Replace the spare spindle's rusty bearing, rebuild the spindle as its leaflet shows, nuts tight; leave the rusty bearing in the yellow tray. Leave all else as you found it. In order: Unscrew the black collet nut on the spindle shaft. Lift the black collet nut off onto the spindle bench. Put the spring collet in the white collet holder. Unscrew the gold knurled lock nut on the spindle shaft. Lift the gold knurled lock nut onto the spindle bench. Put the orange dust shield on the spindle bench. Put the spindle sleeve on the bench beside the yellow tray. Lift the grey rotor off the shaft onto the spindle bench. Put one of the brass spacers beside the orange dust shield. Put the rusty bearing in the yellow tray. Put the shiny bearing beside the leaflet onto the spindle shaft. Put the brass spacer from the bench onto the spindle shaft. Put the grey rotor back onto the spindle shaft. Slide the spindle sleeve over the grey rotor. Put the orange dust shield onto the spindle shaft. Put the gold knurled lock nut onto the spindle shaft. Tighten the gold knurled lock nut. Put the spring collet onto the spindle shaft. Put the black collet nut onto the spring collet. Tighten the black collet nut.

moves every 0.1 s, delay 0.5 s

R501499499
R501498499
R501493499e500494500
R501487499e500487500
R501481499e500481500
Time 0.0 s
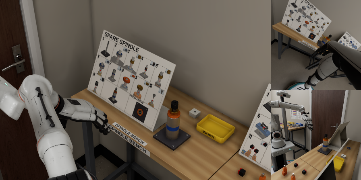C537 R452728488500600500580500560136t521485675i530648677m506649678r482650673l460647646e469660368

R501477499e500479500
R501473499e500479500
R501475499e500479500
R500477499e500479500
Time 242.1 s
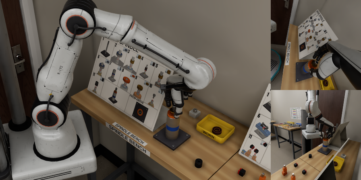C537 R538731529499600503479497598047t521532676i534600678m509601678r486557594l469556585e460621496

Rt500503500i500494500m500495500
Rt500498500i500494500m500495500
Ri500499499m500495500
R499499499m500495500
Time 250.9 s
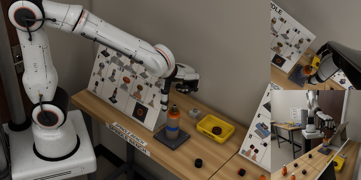C537 R542717534506600507563491577072t521502677i522629678m509562605r486557594l470555585e427616496

R525534530500491499500t500509493i502489481
R521539526501491499500t500510485i502490488
R518543521501491499500t501508485i502490495
R514546516500491499500t500504490i501491499
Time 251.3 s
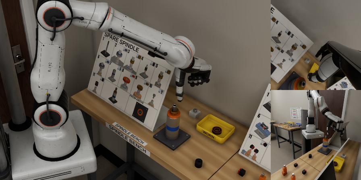C537 R555723550503600504552495585050t521515677i522611676m509562605r486557594l470555585e448618500

R510545511500491499500t502506492
R505542507501493499500t502511495i501495500
R502533503501495499500i500497500
R500522501500496499500t501507499
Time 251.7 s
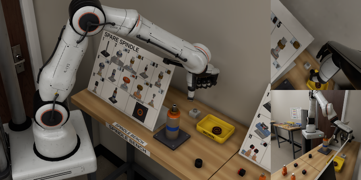C537 R564740562501600503539497592029t522529663i524597657m509562605r486557594l470555585e469626506

R499511499
R499504499
Rt500502500
Rt500502500
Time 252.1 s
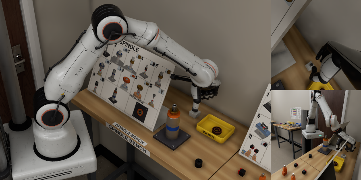C537 R567758566500600502528498596015t524539655i525590657m509562605r486557594l470555585e482635510

Rt500499499i501498499
Rt500503498i501494497m500500497r500500497l500501498
Rt500501500i500500499m500500501r499500500l500501500
Ri499502501m500500501r500500501l500500501
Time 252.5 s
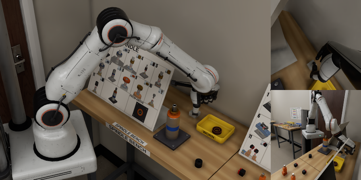C537 R568761566500600502527498596011t525543655i525589657m509562605r486557594l470555585e484636511

hold
R499500499
R499502499
R499504499
R499505499
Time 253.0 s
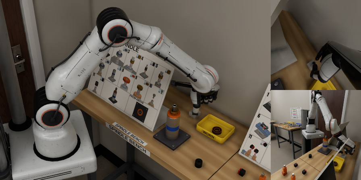C537 R568761566501600502527498596008t525545654i525587655m509562605r486557593l470556584e483636511

R499505500
R499505500
R499504499
R499504499
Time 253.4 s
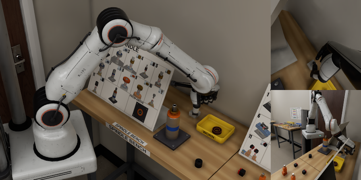C537 R568762566501600502527498596010t525544654i525589657m509562605r486557594l470555585e484637511

R499505499
R499504499
R499498499
hold
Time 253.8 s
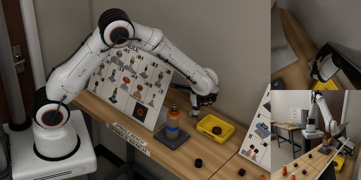C537 R567765566500600502527498596010t525544654i525589657m509562605r486557594l470555585e485638511

hold
hold
hold
hold
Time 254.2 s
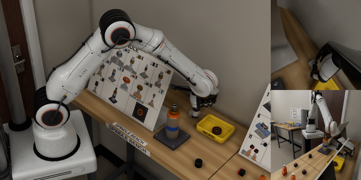C537 R568766566501600502527498596009t525544654i525589656m509562605r486557594l470555585e485638511

R499500500
R499501500t500503500i501497500
R499501499t500505500i501495500
R499501499
Rt500498500i500495500
Ri500496500
Rt500499500i499500500
